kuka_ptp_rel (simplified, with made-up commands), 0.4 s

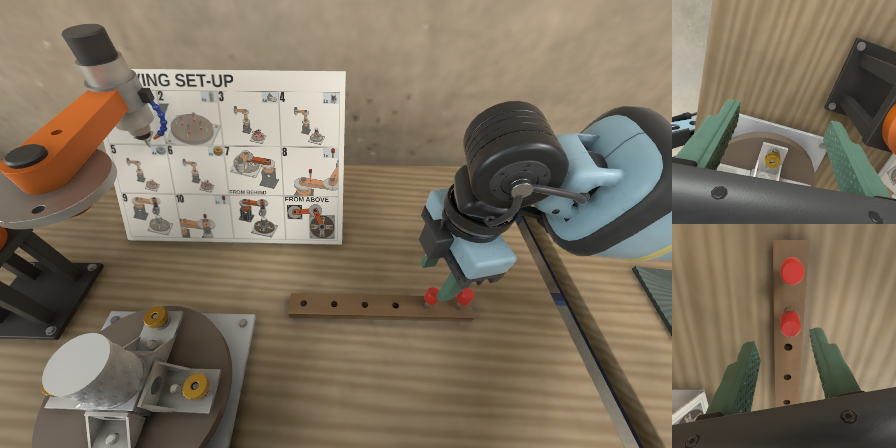R joints 107 40 -73 122 -94 101 -22, 420 -144 101, 0 4 -100, -98 -21 -1, 44. L joints 89 118 -44 131 -68 93 -67, 266 484 211, 0 0 -100, 100 6 0, 72. Torso joints 351. Base. Head 0 50. Camera 209 0 467, 64 0 -77, 0 -100 0

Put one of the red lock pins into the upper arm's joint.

R: PTP_REL {A1 0.82, A2 -0.08, A3 -1.20, A4 1.08, A5 -0.23, A6 0.52, A7 0.32}
L: PTP_REL {A1 0.14, A2 0.44, A3 -1.26, A4 0.27, A5 -0.27, A6 -0.96, A7 -0.44}
